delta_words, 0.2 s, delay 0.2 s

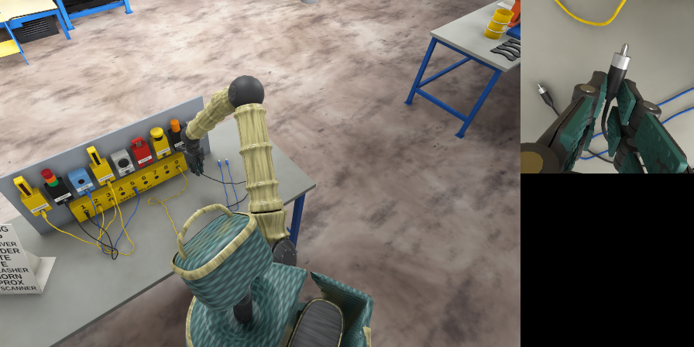R -296 1271 1095, -1 100 1, 56 0 83, 13. Base. Camera 1433, 1 76 65, 100 -1 0

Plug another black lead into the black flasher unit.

R left 33 up 35 away 56 cw 18 tipleft 1 close 7 B500500500
